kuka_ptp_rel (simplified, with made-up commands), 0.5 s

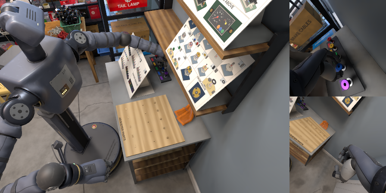R joints 36 77 -19 122 92 -74 -2, 441 -300 352, 0 0 -100, 76 65 0, 11, tips 17 28 107, 17 66 108, 6 43 74, -10 40 66, -21 39 60. L joints 47 56 -55 56 49 -91 126, 481 606 67, 9 -11 -99, 61 -78 14, 29, tips 15 -25 124, 24 -69 125, 6 -69 125, -10 -40 66, -21 -39 60. Torso joints 789. Base. Camera 661 -401 1082, -19 55 -81, 95 31 -1

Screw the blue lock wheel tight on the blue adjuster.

R: PTP_REL {A1 -0.08, A2 0.13, A3 0.07, A4 0.11, A5 0.06, A6 0.08, A7 0.05}
R: GRIP(11.6)
L: PTP_REL {A1 -1.50, A2 2.28, A3 -0.64, A4 4.20, A5 -0.68, A6 3.08, A7 -4.91}
L: GRIP(21.8)
L: SET_thumb({thumb_x -0.2, thumb_y -2.8, thumb_z 0.0})
L: SET_index({index_x 0.1, index_y 3.2, index_z 0.0})
L: SET_middle({middle_x 0.0, middle_y 3.7, middle_z -0.1})
